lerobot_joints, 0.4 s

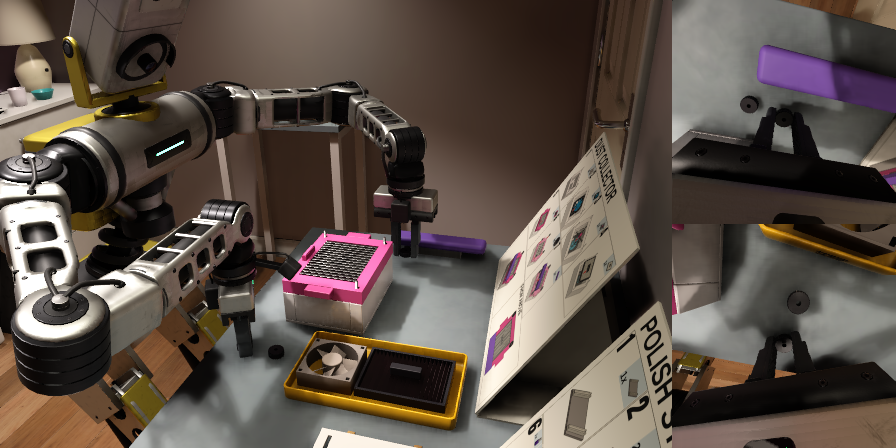R joints 76 43 -90 135 -104 91 -119, 285 -121 813, 0 0 -100, 50 -86 0, 22. L joints 83 47 -88 100 -95 88 144, 454 209 833, 0 0 -100, 100 1 0, 23. Torso joints 327. Base. Camera 710 -734 1351, -35 83 -43, 93 36 -6
{"right_j1.pos": 75.6, "right_j2.pos": 42.9, "right_j3.pos": -89.7, "right_j4.pos": 134.8, "right_j5.pos": -104.3, "right_j6.pos": 90.6, "right_j7.pos": -118.5, "right_grip.pos": 20, "left_j1.pos": 83.0, "left_j2.pos": 47.3, "left_j3.pos": -88.0, "left_j4.pos": 100.4, "left_j5.pos": -95.3, "left_j6.pos": 87.5, "left_j7.pos": 143.6, "left_grip.pos": 21, "t1.pos": 327.4, "forward.pos": 0.0, "left.pos": 0.0, "turn_left.pos": 0.0}

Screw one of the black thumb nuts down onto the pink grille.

{"right_j1.pos": 77.7, "right_j2.pos": 42.8, "right_j3.pos": -90.7, "right_j4.pos": 135.0, "right_j5.pos": -102.9, "right_j6.pos": 89.9, "right_j7.pos": -118.1, "right_grip.pos": 16, "left_j1.pos": 91.3, "left_j2.pos": 47.5, "left_j3.pos": -86.1, "left_j4.pos": 101.0, "left_j5.pos": -88.1, "left_j6.pos": 94.5, "left_j7.pos": 144.2, "left_grip.pos": 17, "t1.pos": 322.7, "forward.pos": -0.1, "left.pos": 0.0, "turn_left.pos": 0.0}
